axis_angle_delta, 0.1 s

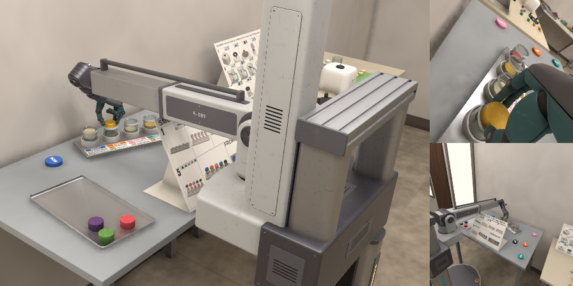R 810 -170 88, 0 -1 -100, -30 -95 1, 34, tips 15 20 122, 24 69 123, 6 70 123, -8 29 64, -17 32 56. Base. Camera -549 1120 914, 51 -74 -44, -80 -59 6

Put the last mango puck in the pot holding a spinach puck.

position: 0.0 0.0 0.0; gripper: 3.3; thumb: 0.0 -0.1 0.0; index: 0.0 0.1 0.0; middle: 0.0 0.1 0.0; ring: 0.0 0.0 0.1; little: 0.1 0.0 0.1
base: 0.0 0.0 0.0
